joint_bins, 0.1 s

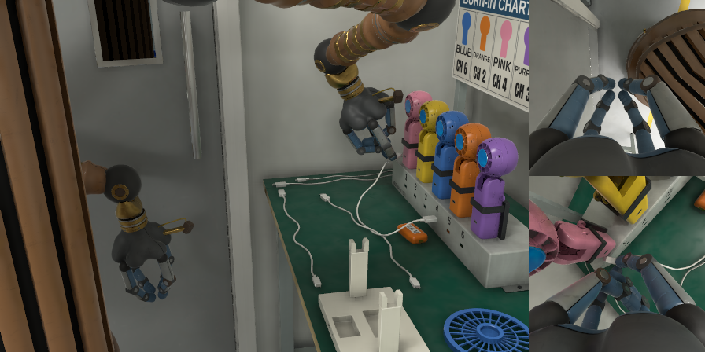R joints -5 81 -110 68 59 -80 -63, 781 115 914, 43 -28 -86, -71 48 -51, 0, tips 0 35 114, 11 -1 177, 0 -8 139, -4 6 172. L joints -34 -54 11 127 5 -66 137, 205 281 670, 16 0 -99, 34 -94 6, 16, tips 0 18 179, 18 0 178, 0 -18 179, -17 0 178. Torso joints 423. Base. Camera -193 -755 1386, 52 76 -38, 81 -58 -4

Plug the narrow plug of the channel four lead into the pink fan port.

129 128 128 130 128 128 129 0 128 128 128 128 128 128 128 128 128 128 128 128 128 128 128 128 128 128 128 21 128 128 128 128 128 128 128 128 128 128 128 128 128 128 128 128
